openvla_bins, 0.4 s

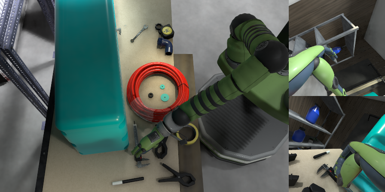R -22 244 1162, -41 59 70, -74 23 -63, 0, tips 22 48 91, 16 41 144, 6 34 81. L 349 399 925, -94 -33 -5, 28 -87 40, 118, tips 15 27 141, 23 -110 144, 6 -110 144. Camera 1192, 1 -41 -91

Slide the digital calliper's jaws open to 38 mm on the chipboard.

129 131 134 128 128 128 0 128 128 128 128 128 128 128 128 128 128 128 128 128 128 128 255 128 128 128 128 128 128 128 128 128
